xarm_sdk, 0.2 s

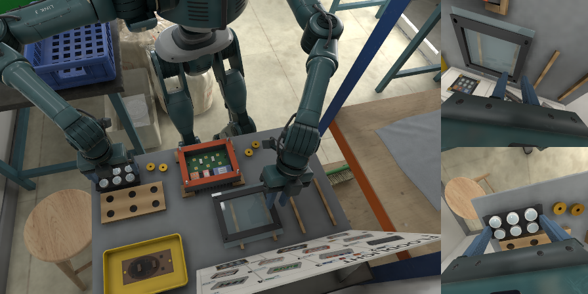R 352 -429 32, 0 1 -100, 21 98 1, 101. L 625 -77 66, 25 -23 -94, 22 96 -18, 28. Base. Camera 759 -321 738, -44 24 -86, 44 90 3
right.set_servo_cartesian([352.3, -428.7, 31.9, 179.6, -0.1, 168.1])
right.set_gripper_position(780)
left.set_servo_cartesian([625.5, -76.6, 66.1, -169.3, 16.7, 170.4])
left.set_gripper_position(219)
base.move(0.0, 0.0, 0.0)

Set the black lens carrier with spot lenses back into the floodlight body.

right.set_servo_cartesian([352.3, -428.8, 31.8, 179.6, -0.1, 168.1])
right.set_gripper_position(749)
left.set_servo_cartesian([625.5, -76.6, 66.0, -169.4, 16.5, 170.4])
base.move(-0.2, -0.1, 0.0)
